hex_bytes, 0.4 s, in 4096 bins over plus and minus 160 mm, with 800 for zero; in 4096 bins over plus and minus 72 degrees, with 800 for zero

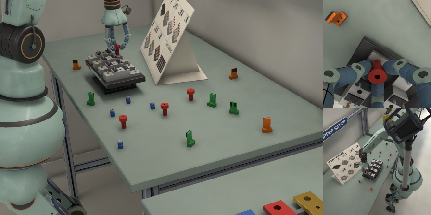R -207 617 1850, 0 100 0, 44 0 -90, 19, tips 0 -18 146, 15 9 146, -15 10 146. Base. Camera 724, -3 43 90, 100 6 0

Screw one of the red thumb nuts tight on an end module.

8018008027FF7FCC69F408007438538F289488671989A887800800800
